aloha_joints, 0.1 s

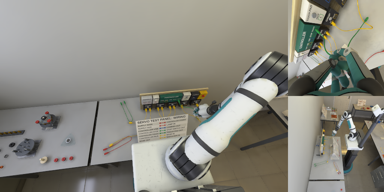R joints 58 38 125 -106 -30 -109, 396 -300 1066, 47 16 -87, -85 35 -40, 17, tips 0 32 86, 5 -5 142, -5 -10 125, -6 3 142, 18 6 102. Torso joints 937. Base. Camera 14 174 1875, 59 -9 -80, -14 -99 0
[1.004, 0.658, 2.186, -1.848, -0.531, -1.899, 0.11, 0.000, 0.032, 0.086, 0.005, -0.005, 0.142, -0.005, -0.010, 0.125, -0.006, 0.003, 0.142, 0.018, 0.006, 0.102, 0.937, 0.000, 0.000, 0.000]

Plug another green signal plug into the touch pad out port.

[0.990, 0.622, 2.193, -1.876, -0.542, -1.857, 0.14, 0.000, 0.028, 0.100, -0.006, 0.002, 0.133, -0.013, -0.018, 0.110, 0.004, -0.005, 0.133, 0.021, 0.007, 0.091, 0.937, 0.000, 0.000, 0.000]
